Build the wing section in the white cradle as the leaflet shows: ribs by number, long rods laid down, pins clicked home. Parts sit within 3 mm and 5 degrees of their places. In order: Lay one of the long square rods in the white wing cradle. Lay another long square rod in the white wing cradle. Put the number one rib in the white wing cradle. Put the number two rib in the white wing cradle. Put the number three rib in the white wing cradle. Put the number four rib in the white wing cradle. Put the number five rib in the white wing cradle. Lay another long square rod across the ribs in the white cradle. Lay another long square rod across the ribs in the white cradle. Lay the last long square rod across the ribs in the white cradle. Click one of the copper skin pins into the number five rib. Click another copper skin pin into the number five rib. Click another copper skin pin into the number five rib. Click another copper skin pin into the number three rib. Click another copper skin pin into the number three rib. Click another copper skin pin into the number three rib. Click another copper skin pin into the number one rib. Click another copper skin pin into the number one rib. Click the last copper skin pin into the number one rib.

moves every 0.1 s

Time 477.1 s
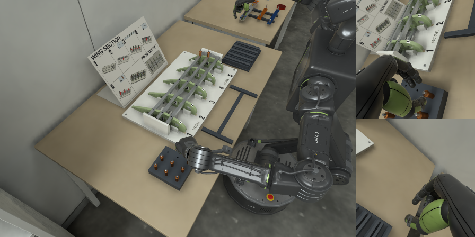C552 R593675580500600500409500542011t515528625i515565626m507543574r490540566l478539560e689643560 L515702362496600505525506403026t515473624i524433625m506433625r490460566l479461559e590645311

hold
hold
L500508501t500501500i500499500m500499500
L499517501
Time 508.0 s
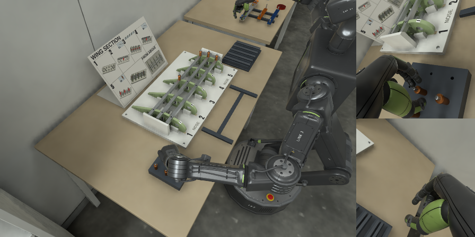C552 R593675580500600500409500542011t515528625i515565626m507543574r490540566l478539560e689643560 L499711359496600505526506404027t515474624i523432625m506432625r490460566l479461559e576652319

L501508501
L501503500
hold
hold
Lt500495500i500504500m500504500
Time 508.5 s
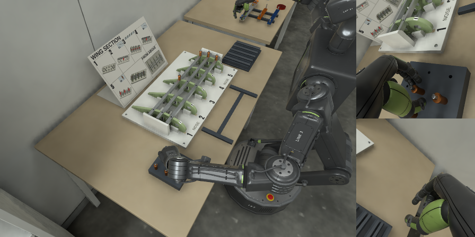C552 R593675580500600500409500542011t515528625i515565626m507543574r490540566l478539560e689643560 L499713359495600505525506403027t515474624i523432625m506432625r490460566l479461559e576653319

hold
Li500504500m500504500
Lt500496500i500504500m500504500
Li500504500m500504500
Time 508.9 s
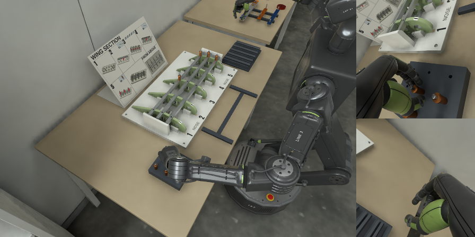C552 R593676580500600500409500542011t515528625i515565626m507543574r490540566l478539560e689643560 L499713359495600505525506403016t515468624i523438625m506438625r490460566l479461559e576653319

Lt500497500i500505500m500504500
Lt500496500i500505500m500504500
Li500505500m500505500
Lt500496500
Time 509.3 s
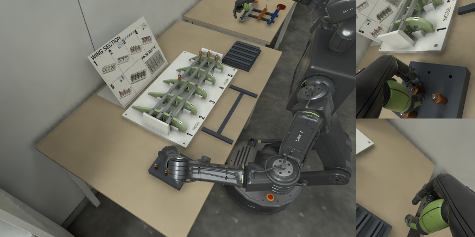C552 R593676580500600500409500542011t515528625i515565626m507543574r490540566l478539560e689643560 L499713359495600505525506403008t515465624i523443626m506442625r490460566l479461559e576653319

Lt501498499i500501499m500501499
Lt501492497i500503498m500502498r500499498l500500498
Lt501487495i499505498m500505497r500500497l501500497
Lr500500497
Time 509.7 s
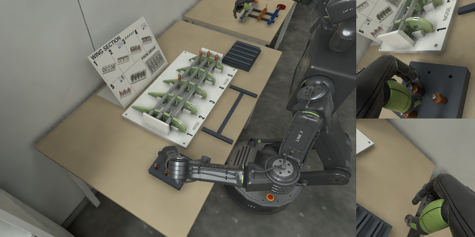C552 R593675580500600500409500542011t515528625i515565626m507543574r490540566l478539560e689643560 L499713359495600505525506403005t515463623i524444625m506442625r490460564l479461557e576653319

Lt500493498i499504499m500504498r500500497l501499497
L501498500r500500497
L501492500r500500497l500500498
L500483500r500500497l500500498
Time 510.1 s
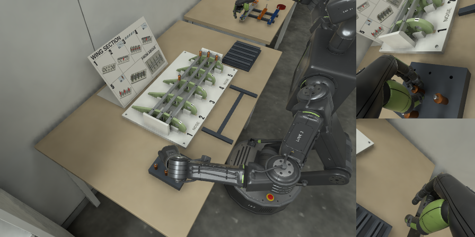C552 R593676580500600500409500542011t515528625i515565626m507543574r490540566l478539560e689643560 L499712359495600505525506403005t515463624i524444625m507442625r490460560l479460555e576653319

L501473500
L501464501i499503499r500499497l500499498
L501456501
L501451504
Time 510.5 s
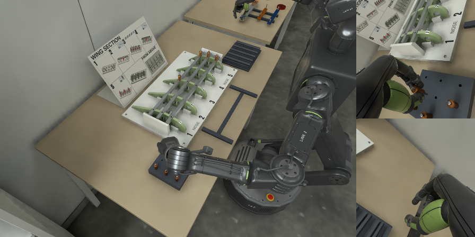C552 R593675580500600500409500542011t515528625i515565626m507543574r490540566l478539560e689643560 L499695359495600505525506403005t515463624i523444625m507442625r491459557l479459552e577650318

L503459514r499499499l500499499
L505473524
L505487525
L504495521r500498499
